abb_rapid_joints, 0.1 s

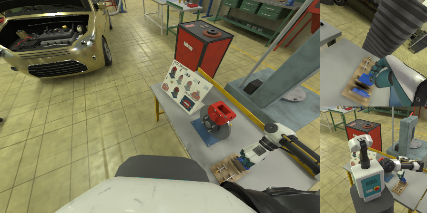R joints -21 69 97 97 -95 -111, 183 -468 870, -16 -8 -98, -47 88 1, 0, tips 15 40 124, 23 55 125, 6 55 125, -10 40 60, -21 39 54. Torso joints 430. Base. Camera 64 -3 1524, 59 4 -81, 5 -100 0
MoveAbsJ [-21.1,68.6,97.4,97.3,-94.6,-111.4], vmax, fine, tool0;
g_MoveTo 0.0;
Set_thumb [15.1,40.3,123.8];
Set_index [23.2,55.2,125.1];
Set_middle [6.1,55.0,124.8];
Set_ring [-9.7,40.1,60.4];
Set_little [-20.9,39.2,54.5];
Set_torso [430.0];
Set_base [0.0,0.0,0.0];

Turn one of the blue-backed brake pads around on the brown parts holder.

MoveAbsJ [-22.7,71.5,98.3,100.1,-92.7,-111.3], vmax, fine, tool0;
Set_thumb [17.2,57.2,117.0];
Set_index [21.8,46.8,121.8];
Set_middle [5.6,47.3,120.8];
Set_ring [-9.7,40.7,57.8];
Set_little [-20.6,39.3,53.3];
